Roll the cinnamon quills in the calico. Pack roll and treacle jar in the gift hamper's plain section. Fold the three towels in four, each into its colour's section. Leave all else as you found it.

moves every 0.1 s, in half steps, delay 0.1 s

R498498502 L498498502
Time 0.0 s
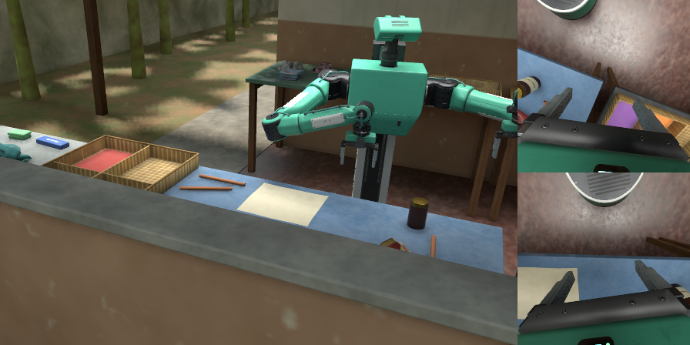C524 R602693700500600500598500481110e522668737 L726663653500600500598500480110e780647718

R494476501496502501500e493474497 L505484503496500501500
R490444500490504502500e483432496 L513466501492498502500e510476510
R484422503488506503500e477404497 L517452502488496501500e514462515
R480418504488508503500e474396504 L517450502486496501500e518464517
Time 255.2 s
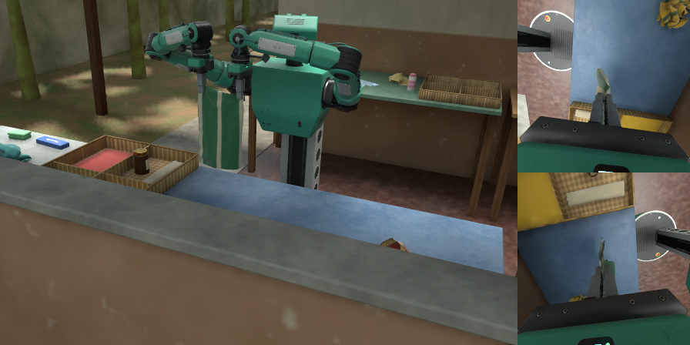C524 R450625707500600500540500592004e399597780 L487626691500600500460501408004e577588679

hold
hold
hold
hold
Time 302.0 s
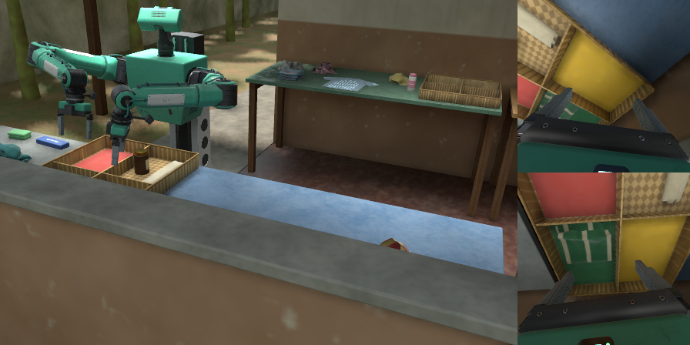C524 R329670697494598480596500472110e274610781 L382670650482598499507500400110e471623699

hold
hold
L500496502
R499498504 L498496502
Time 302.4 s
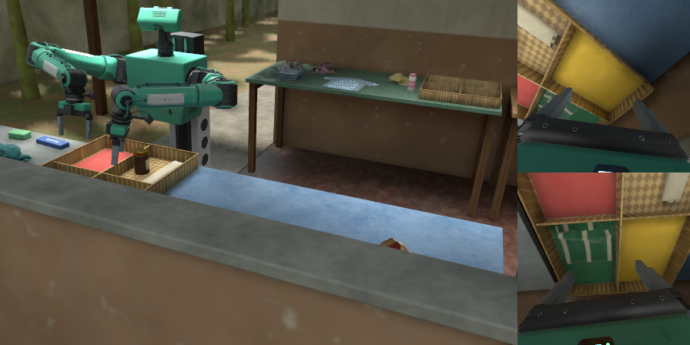C524 R329669698495598480596500472110e274610781 L382670650482598498507500400110e471623699

hold
hold
R498498502
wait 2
B500503500
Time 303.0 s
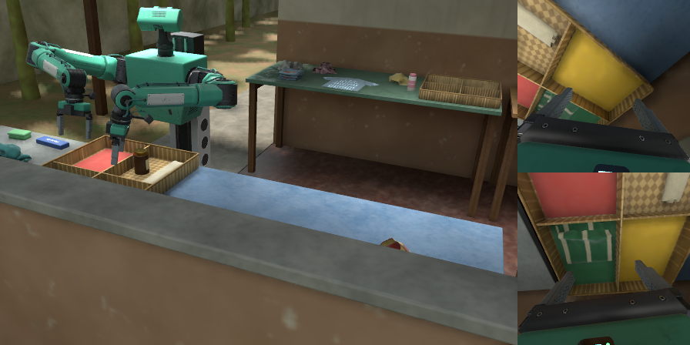C524 R329669698495598480596500472110e273610781 L382669650482598498507500400110e471623699

B499508500
B498513500
B498519500
B498524500
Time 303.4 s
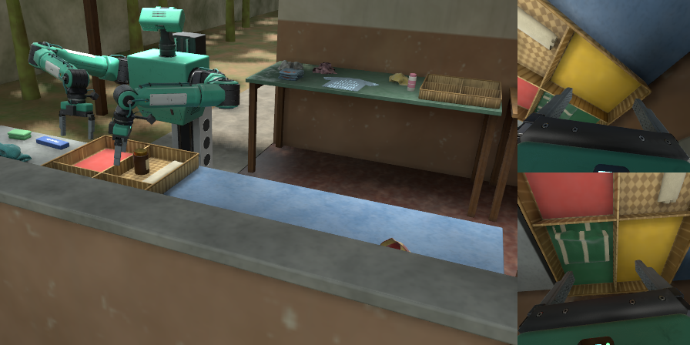C524 R333669696495598480596499472110e279610779 L386669648483598498507500400110e476623697

B497530500
B496535501
L502498502 B496540501
B495544501
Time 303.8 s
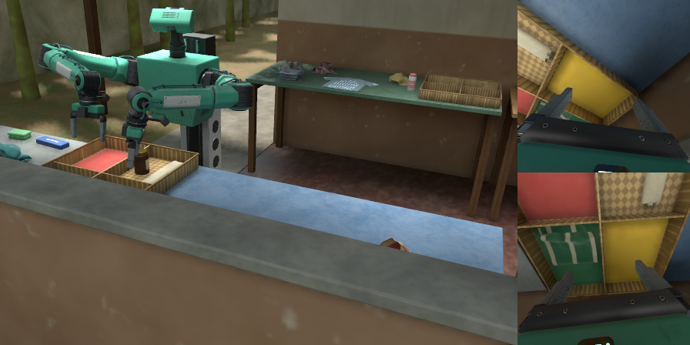C524 R348669691495598480596499472110e293610774 L401669643483598498507500400110e491623692

B495548501
B494553501
B494556501
B494560501
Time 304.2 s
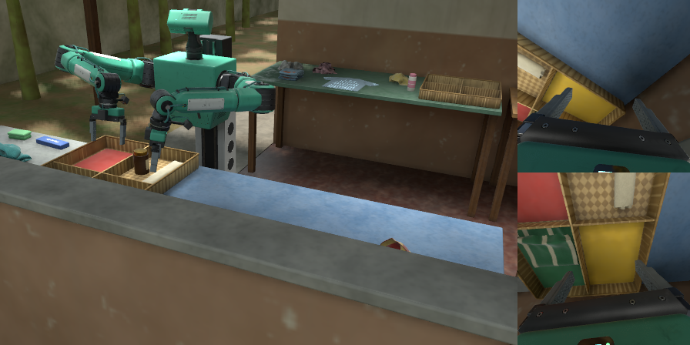C524 R370670683495598480596500472110e315610766 L423669635483598498508500400110e513623684

B493563501
B493566501
B493568501
B493570501
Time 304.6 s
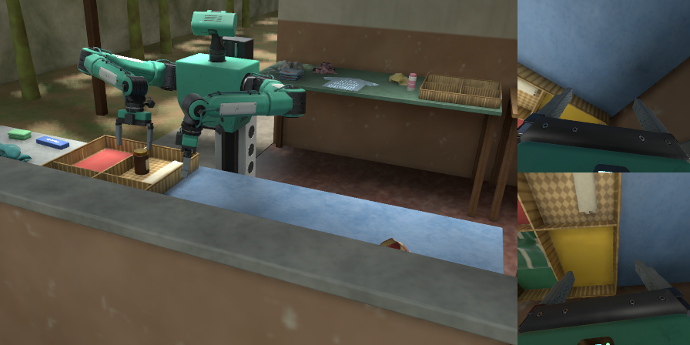C524 R398669673495598480596500473110e342610755 L451669625482598498508500400110e540623675

B492571501
B492572501
B492572501
B492573501
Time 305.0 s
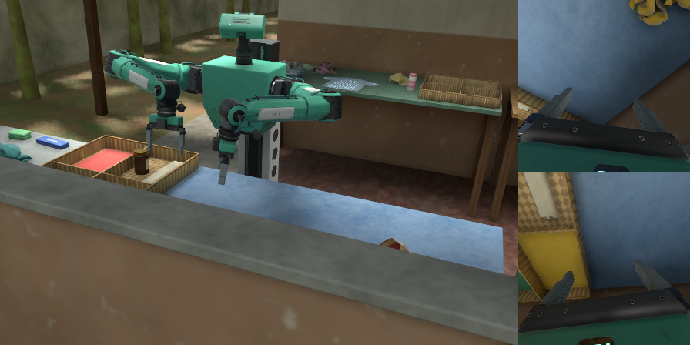C524 R428669662495598480596500473110e372610745 L481669615482598498508500400110e570623664

B492573501
B492572501
B493571501
B493570501
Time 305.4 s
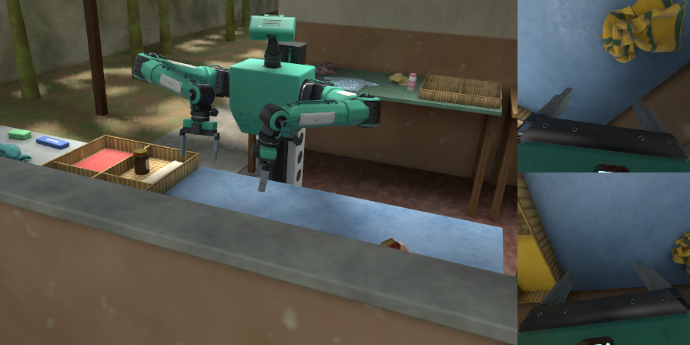C524 R459669651495598480596500473110e402610734 L512669604482598498509500400110e601623654

B493567501
B493565501
B493563501
B493559501
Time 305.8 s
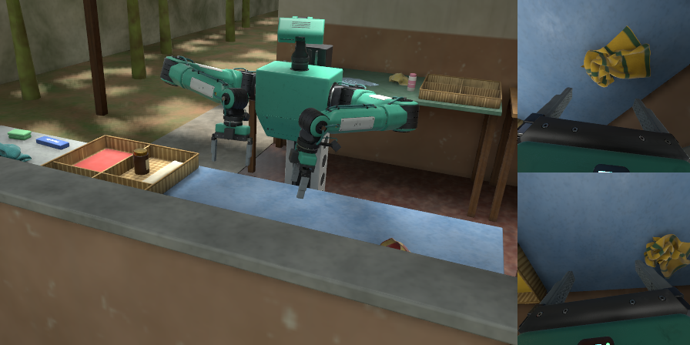C524 R487669641495598480596500474110e430610724 L540670594482598498509500400110e629623645

B494556501
B495552501
B495548501
B495544500
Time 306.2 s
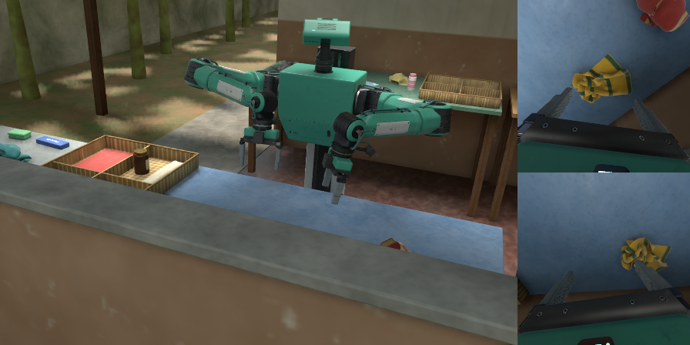C524 R509669633495598480597500474110e452610716 L563670586482598498509500400110e651623637

B496539500
B496534501
B497529501
B497524500
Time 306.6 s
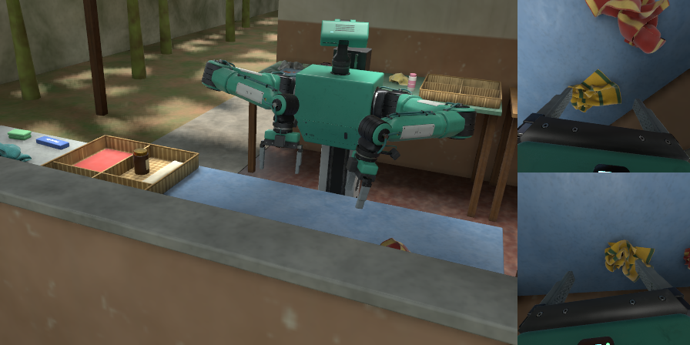C524 R524669628495598480597500474110e467610710 L578669581482598498509500400110e666623632

B498518500
B499513500
B499507500
hold
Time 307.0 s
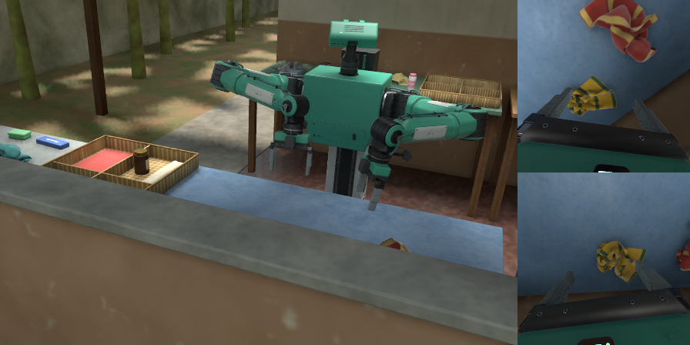C524 R530669626495598480597500474110e473610709 L584670579482598498509500400110e672623630

hold
hold
hold
hold
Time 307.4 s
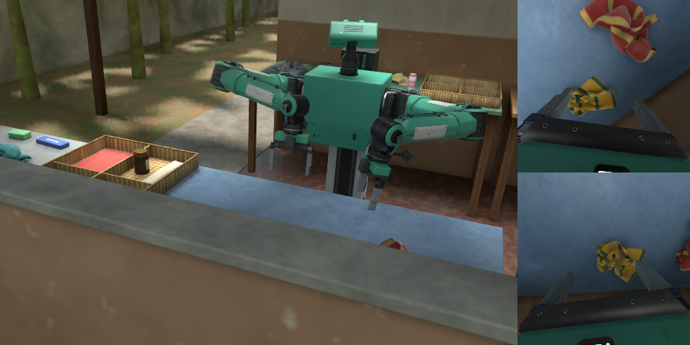C524 R530669626495598480597500474110e473610709 L584669580482598498509500400110e672623630

hold
hold
hold
B500506501
B500520502
